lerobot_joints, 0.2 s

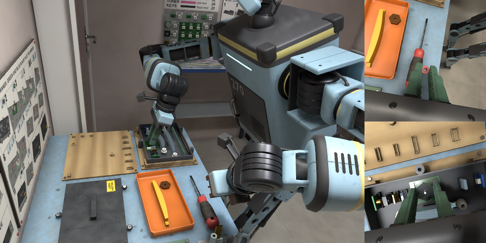R joints 98 17 -89 114 -123 95 98, 428 -12 888, 31 0 -95, -3 -100 -1, 28. L joints 99 94 -85 125 -61 66 -70, 332 330 949, -2 -59 -81, -100 2 1, 12. Torso joints 432. Base. Camera 599 758 1399, -30 -82 -48, -95 29 9
{"right_j1.pos": 98.5, "right_j2.pos": 17.0, "right_j3.pos": -89.3, "right_j4.pos": 114.2, "right_j5.pos": -123.0, "right_j6.pos": 94.5, "right_j7.pos": 97.5, "right_grip.pos": 26, "left_j1.pos": 98.7, "left_j2.pos": 94.0, "left_j3.pos": -84.9, "left_j4.pos": 125.3, "left_j5.pos": -60.7, "left_j6.pos": 65.6, "left_j7.pos": -69.7, "left_grip.pos": 11, "t1.pos": 431.6, "forward.pos": 0.0, "left.pos": 0.0, "turn_left.pos": 0.0}

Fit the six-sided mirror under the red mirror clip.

{"right_j1.pos": 98.5, "right_j2.pos": 17.2, "right_j3.pos": -89.5, "right_j4.pos": 113.8, "right_j5.pos": -123.2, "right_j6.pos": 94.3, "right_j7.pos": 97.1, "right_grip.pos": 0, "left_j1.pos": 98.7, "left_j2.pos": 94.0, "left_j3.pos": -84.9, "left_j4.pos": 125.2, "left_j5.pos": -60.7, "left_j6.pos": 65.6, "left_j7.pos": -69.6, "left_grip.pos": 0, "t1.pos": 431.5, "forward.pos": 0.1, "left.pos": 0.0, "turn_left.pos": 0.0}
